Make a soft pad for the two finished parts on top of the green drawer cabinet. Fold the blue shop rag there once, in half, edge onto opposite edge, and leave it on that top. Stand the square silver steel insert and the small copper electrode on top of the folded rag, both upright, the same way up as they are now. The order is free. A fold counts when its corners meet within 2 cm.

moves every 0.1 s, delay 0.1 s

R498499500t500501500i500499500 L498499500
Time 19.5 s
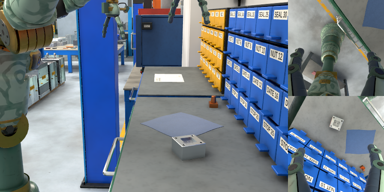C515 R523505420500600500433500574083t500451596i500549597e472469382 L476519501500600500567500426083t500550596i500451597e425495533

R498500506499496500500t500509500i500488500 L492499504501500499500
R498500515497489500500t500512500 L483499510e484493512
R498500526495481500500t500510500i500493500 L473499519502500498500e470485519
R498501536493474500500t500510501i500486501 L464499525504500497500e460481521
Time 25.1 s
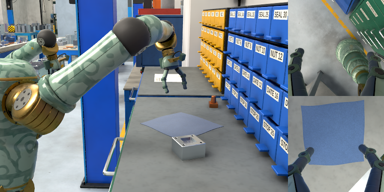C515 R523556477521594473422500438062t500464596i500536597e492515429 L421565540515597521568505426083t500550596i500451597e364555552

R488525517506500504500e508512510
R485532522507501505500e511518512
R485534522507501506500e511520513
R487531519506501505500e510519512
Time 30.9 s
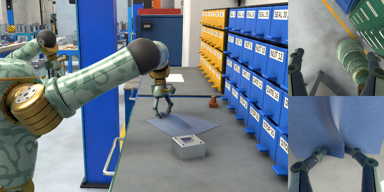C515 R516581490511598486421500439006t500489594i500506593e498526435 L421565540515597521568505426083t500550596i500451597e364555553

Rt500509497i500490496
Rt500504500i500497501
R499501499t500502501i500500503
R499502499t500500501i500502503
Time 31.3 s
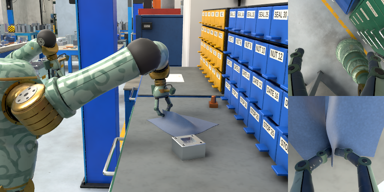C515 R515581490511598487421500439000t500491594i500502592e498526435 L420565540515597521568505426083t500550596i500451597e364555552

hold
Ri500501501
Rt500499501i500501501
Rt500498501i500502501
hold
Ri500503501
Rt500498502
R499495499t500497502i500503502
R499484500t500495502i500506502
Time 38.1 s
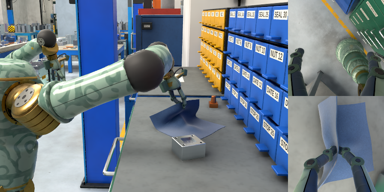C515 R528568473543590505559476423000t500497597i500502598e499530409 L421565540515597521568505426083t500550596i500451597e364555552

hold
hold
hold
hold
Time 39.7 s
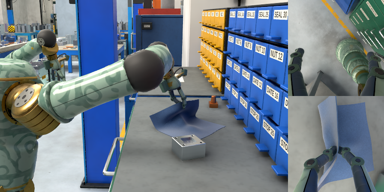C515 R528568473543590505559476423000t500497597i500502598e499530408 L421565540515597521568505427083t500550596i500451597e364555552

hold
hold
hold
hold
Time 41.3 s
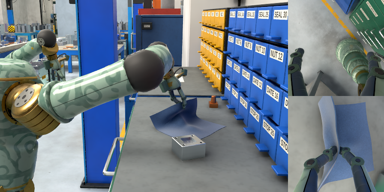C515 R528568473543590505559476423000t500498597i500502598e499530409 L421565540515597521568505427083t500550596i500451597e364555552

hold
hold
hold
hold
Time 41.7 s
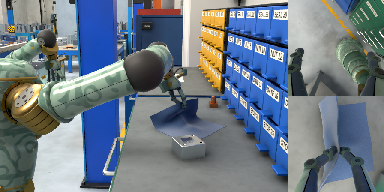C515 R528568473543590505559476423000t500497597i500502598e499530408 L421565540515597521568505427083t500550596i500451597e364555552

hold
hold
hold
hold
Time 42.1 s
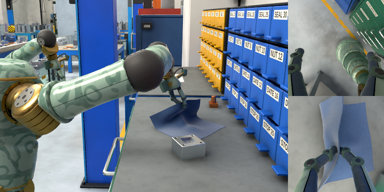C515 R528568473543590505559476423000t500497597i500502598e499530408 L421565540515597521568505427083t500550596i500451597e364555552

hold
hold
hold
hold
hold
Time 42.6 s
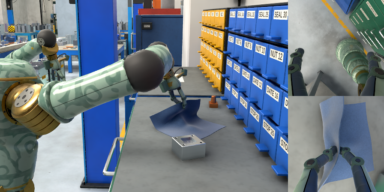C515 R528568473543590505559476423000t500497597i500502598e499530408 L421565540515597521568505427083t500550596i500451597e364555552

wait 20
R503497493504495503500e501510489
R507495486507490506500
R512497480510490508500
R514499480512492510500
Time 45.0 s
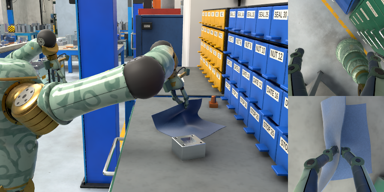C515 R530567470536592515567485428000t500498596i500502598e498535400 L421565540515597521568505426083t500550596i500451597e364555552

R514502483511495510500
R512503486509498509500i500461451
R507502492
R501500497501500501500t500528474
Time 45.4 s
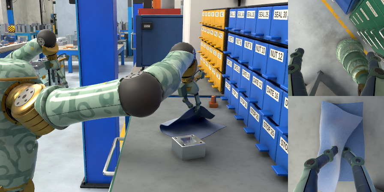C515 R536568463522592531572506431000t500499596i500503598e497540395 L421565540515597521568505427083t500550596i500451597e364555552

hold
hold
R499499500
hold
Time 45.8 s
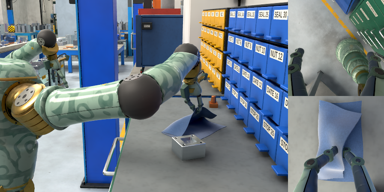C515 R536568463522592531572506431000t500499596i500503598e497540395 L421565540515597521568505426083t500550596i500451597e364555552

hold
hold
hold
hold
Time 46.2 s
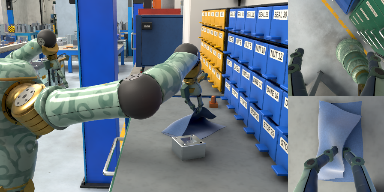C515 R536568463522592531572506431000t500499596i500503598e497540395 L421565540515597521568505426083t500550596i500451597e364555552

hold
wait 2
R504503497503500504500
R509508494507500507500
R512511492509500508500
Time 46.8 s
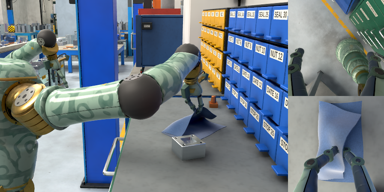C515 R538569462518592534572512431000t500499596i500503599e497541394 L421565540515597521568505427083t500550596i500451597e364555552

R512511492509500510500
R510510492509500510500i500461450e500501500
R508510492510500510500e500500500
R507508492510500509500
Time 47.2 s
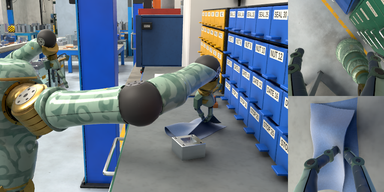C515 R543574459505588547569531435000t500500595i500503599e497543393 L421565540515597521568505427083t500550596i500451597e364555552

R506507493508500508500
R503504495504500505500
hold
hold
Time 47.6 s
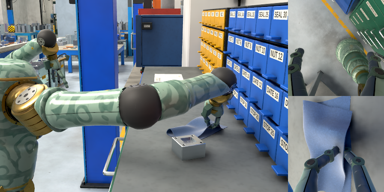C515 R545577457496583555565544438000t500500595i500504599e497545393 L421565540515597521568505427083t500550596i500451597e364555553

R498499500500501500500
hold
hold
hold
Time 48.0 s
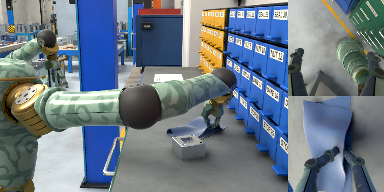C515 R545577457497583555565544438000t500500595i500504599e497545393 L421565540515597521568505427083t500550596i500451597e364555553

hold
R498499500
R497499501
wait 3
R499499499500499500500
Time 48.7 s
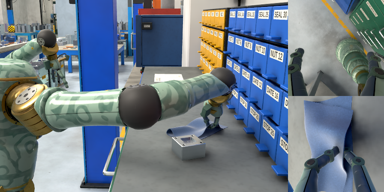C515 R544577457497583555565544438000t500500595i500504599e497545393 L421565540515597521568505427083t500550596i500451597e364555553

R500499499500498500500
R500499500500497500500
R500499500
R500499499500498500500e502495505
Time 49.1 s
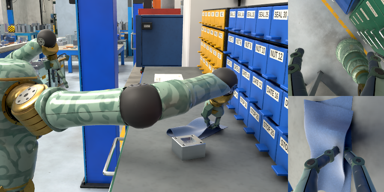C515 R545577457495583555567544440000t500500595i500504599e497544394 L421565540515597521568505427083t500550596i500451597e364555553

R499499499500497500500e501493505
R499499499
R500499500500498500500
R500499500500497500500
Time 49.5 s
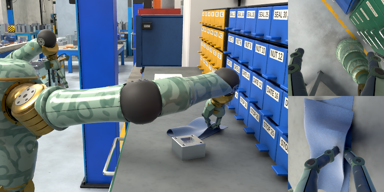C515 R545577457493583555569544442000t500500595i500504599e498542395 L421565540515597521568505427083t500550596i500451597e364555552

R500499499
R500499499500498500500
R500499499500497500500
R500499500500497500500
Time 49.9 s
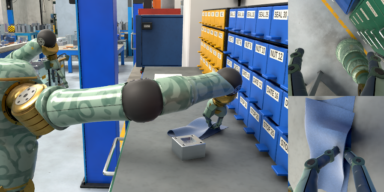C515 R546577457490583554571544445000t500500595i500504599e498542397 L421565540515597521568505426083t500550596i500451597e364555552

R499498500500498500500t500526476
R499499499500498500500
R500499499501498500500
R500499500501498500500
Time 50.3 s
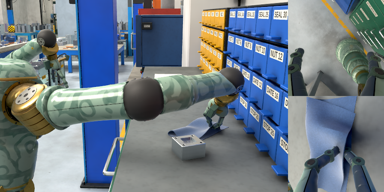C515 R546577457488583555572545447000t500500595i500504599e499542398 L421565540515597521568505426083t500550596i500451597e364555552

R500499500500497499500
hold
R499498499500498500500
hold
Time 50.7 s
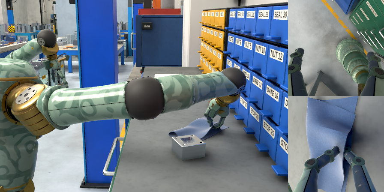C515 R547577457487583554574544450000t500500595i500504599e499542399 L421565540515597521568505427083t500550596i500451597e364555552

R499499500
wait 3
Ri500461452
Rt500518485i500466467
Rt500500498i500485488
Rt500485501i500510497
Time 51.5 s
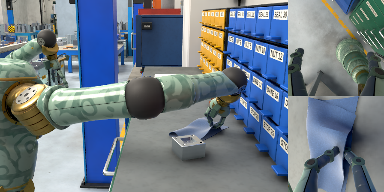C515 R547577457486583554574544450000t500500594i500504599e499542399 L421565540515597521568505427083t500550596i500451597e364555552

Rt500482502i500513498
Rt500481503i500513498
Rt500491501i500509500
Rt500499500i500503500
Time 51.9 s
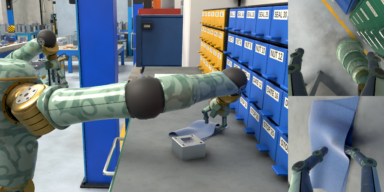C515 R547577457487583554575544450024t500481596i500516596e499542399 L421565540515597521568505427083t500550596i500451597e364555552

hold
R501499497500503498500
R503499494499507495500
R504499493499508494500
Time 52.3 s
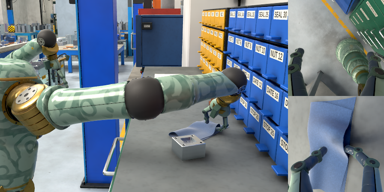C515 R548577456492584554573542446023t500483596i500517596e499542397 L421565540515597521568505426083t500550596i500451597e364555552

R504499493499508494500
R504497493499509493500
R504494493499510492500
R501483492496512490500
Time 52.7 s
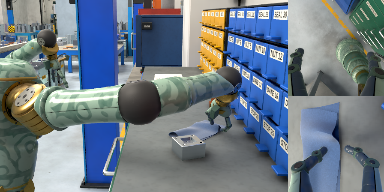C515 R551576453508585553569533436023t500483596i500517596e496543392 L421565540515597521568505427083t500550596i500451597e364555552

R495472492494513489500
R486471486493513490500
R477476479493513492500
R468483472494513494500
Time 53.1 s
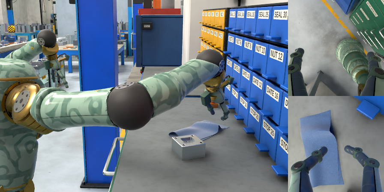C515 R546565447530586540559516421023t500483596i500517596e491544384 L421565540515597521568505426083t500550596i500451597e364555552

R463490467495512495500
R461493465496512495500
R461494465496512496500
R462495467495511496500
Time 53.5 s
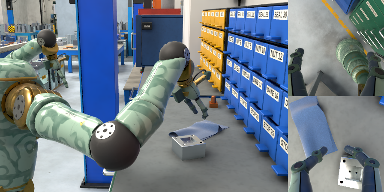C515 R530561431544585528543507410023t500483596i500517596e485562376 L421565540515597521568505427083t500550596i500451597e364555553

R465495469495510497500
R472495475497508498500e490513494
R479496482498506498500e489503491
R488498490498503499500e494499495
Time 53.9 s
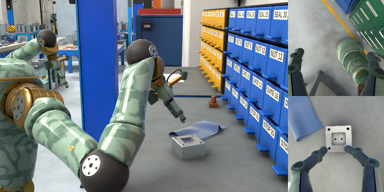C515 R518559420551584518532501405023t500483596i500517596e480570374 L421565540515597521568505426083t500550596i500451597e364555553

Re499498499
hold
hold
hold
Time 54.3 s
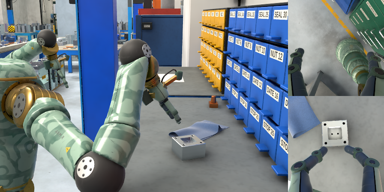C515 R517559420551585516531500405023t500483596i500517596e480569373 L421565540515597521568505426083t500550596i500451597e364555553

R499500500 L498497499
Re497498499 L498493499e500494500
R499500499e494496498 L499489499e500489499
Re493496497 L499486499e499486499
Re492495497 L499484500e500484499
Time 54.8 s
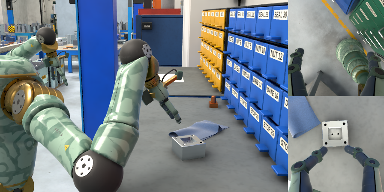C515 R517559419551585516531500405023t500483596i500517596e478568372 L420561540515597521568505426083t500550596i500451597e364551552

R499500500e491494497 L499482500e500483499
Re491493497 L499481499e500482499
Re491493497 L499481500e500482499
Re491493498 L499483500e500484499
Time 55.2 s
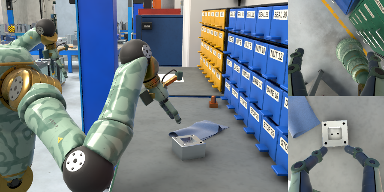C515 R517559420551585516531500405023t500483596i500517596e474566371 L420553540515597521568505426083t500550596i500451597e364542552

Re492493499 L499486500e500486499
R499499500 L499489500e501488499
L499493500
hold
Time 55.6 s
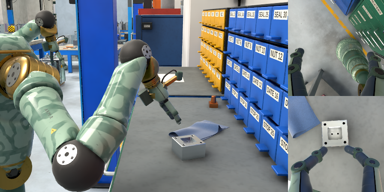C515 R517559420551585516531500405023t500483596i500517596e471563371 L421548540515597521568505427083t500550596i500451597e364538552

L499498499
hold
R498498499
hold
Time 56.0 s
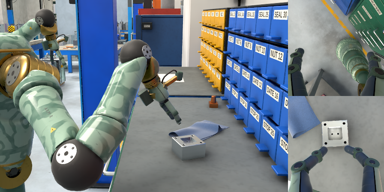C515 R517559420551585516531500405023t500483596i500517596e471564371 L421547540515597521568505426083t500550596i500451597e364538552

R499500500t500494500i500507500
R502504501t500482500i500518500e497496496
R505509501t500475500i500528500e495493494
R506511502i500523500
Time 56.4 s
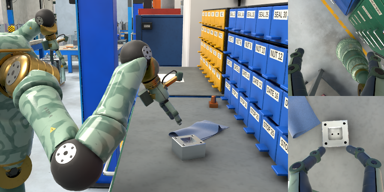C515 R518561420551585516531500405042t500473597i500526597e470562369 L421547540515597521568505427083t500550596i500451597e364538552

R507512502t500487499
R507513502
R507515502t500497500
R507516502
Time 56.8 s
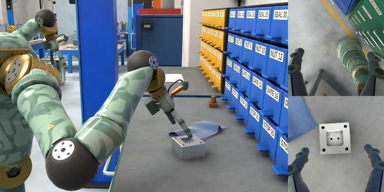C515 R521567421551585516531500405078t500456596i500544597e469563369 L421547540515597521568505427083t500550596i500451597e364538552

R507517503
R507518503
R506517502
R503510500
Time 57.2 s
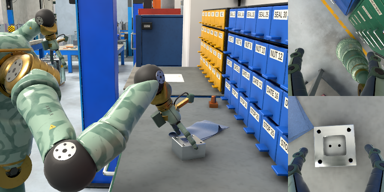C515 R525575422551585516531500405079t500455596i500545597e468564369 L421547540515597521568505426083t500550596i500451597e364538552

hold
hold
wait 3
R499498500
hold
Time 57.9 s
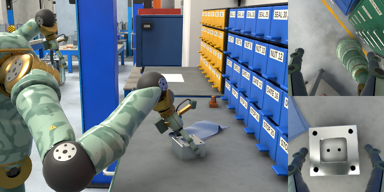C515 R526576422551585517531500405079t500455596i500545597e468564369 L421547540515597521568505427083t500550596i500451597e364538552

hold
hold
Rt500512500i500488500
Rt500513500
Ri500489500
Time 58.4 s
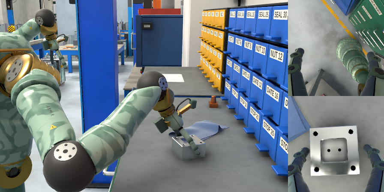C515 R526576423551585517531500405063t500463597i500537597e468564369 L421547540515597521568505427083t500550596i500451597e364538552

Rt500503500i500489500
Rt500499501i500495500
Rt500513500i500476496
Rt500529495i500460485
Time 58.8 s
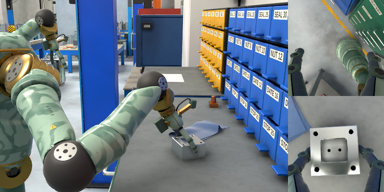C515 R526576422551585517531500405057t500463597i500531597e468564369 L421547540515597521568505426083t500550596i500451597e364538552

Rt500537491i500454478
R499495501
R500488502t500538487i500452473
R501481507501497500500i500452472
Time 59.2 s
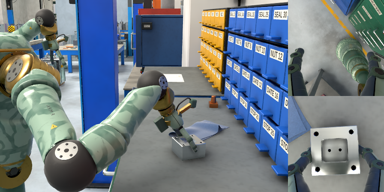C515 R526575423550585516531500405054t500466597i500531597e470563369 L421547540515597521568505427083t500550596i500451597e364538552

R502477515500493500500
R503478522500489500500
R504487527500485500500
R505494530500483499500
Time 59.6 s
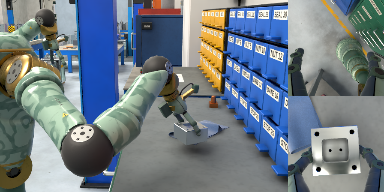C515 R528568432546585524546500411053t500467596i500531597e477555372 L421547540515597521568505427083t500550596i500451597e364538552

R505496531501483499500
R505496530501483500500
R505497529500484500500
R504500525500487499500
